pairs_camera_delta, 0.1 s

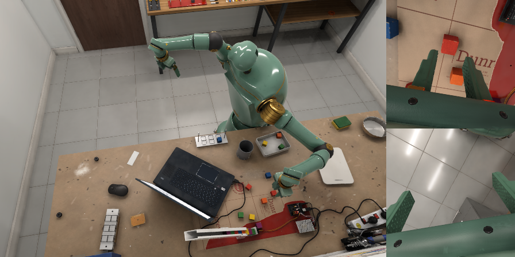R -132 -340 1405, 25 40 88, 76 48 -44, 110. L 426 319 1221, -2 53 85, 17 84 -52, 36. Base. Camera 2036, 0 -53 -85

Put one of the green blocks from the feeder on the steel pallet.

R: position x=+0 y=+0 z=+0 | L: position x=-14 y=+10 z=-42 rotation rx=-0.9 ry=-5.3 rz=+3.3 | base forward=+0 left=+0 turn_left=+0.0
